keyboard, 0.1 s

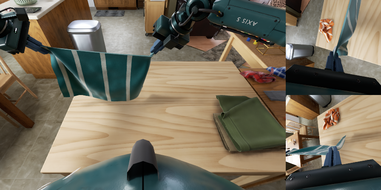R 44 266 468, -47 80 37, 88 47 10, 3. L -369 266 466, 26 84 48, 0 50 -87, 3. Base. Head 0 48. Camera 1420, 0 74 67, 100 0 0

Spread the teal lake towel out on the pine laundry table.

R> x3 L> x3
